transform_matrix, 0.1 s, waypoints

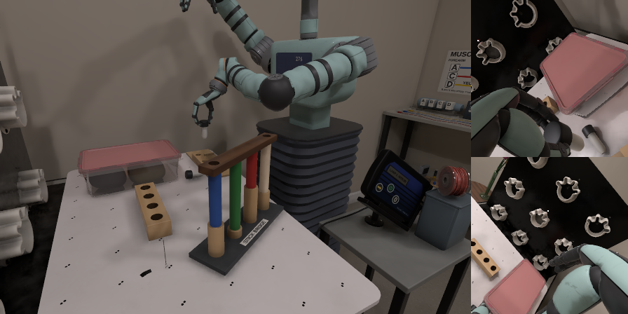R 428 -69 557, 0 0 -100, 100 0 0, 81, tips 13 -10 103, 18 89 104, 3 89 105. L 430 -74 205, 1 0 -100, -100 -4 -1, 25, tips 13 -19 104, 18 -56 106, 4 -56 105. Base. Camera 814 762 429, -49 -79 -36, -85 52 1
right matrix: -0.001 1.000 -0.003 0.428 1.000 0.001 0.002 -0.069 0.002 -0.003 -1.000 0.557; gripper: 0.081; thumb: 0.013 -0.010 0.103; index: 0.018 0.089 0.104; middle: 0.003 0.089 0.105
left matrix: 0.041 -0.999 0.008 0.430 -0.999 -0.042 -0.004 -0.074 0.004 -0.008 -1.000 0.205; gripper: 0.025; thumb: 0.013 -0.019 0.104; index: 0.018 -0.056 0.106; middle: 0.004 -0.056 0.105
base: 0.000 0.000 0.000

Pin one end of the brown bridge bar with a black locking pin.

right matrix: 0.000 1.000 -0.002 0.428 1.000 0.000 0.000 -0.070 0.000 -0.002 -1.000 0.557
left matrix: 0.106 -0.994 -0.002 0.467 -0.994 -0.106 -0.001 0.011 0.001 0.002 -1.000 0.283; gripper: 0.010; thumb: 0.014 -0.030 0.101; index: 0.018 -0.048 0.103; middle: 0.004 -0.052 0.104
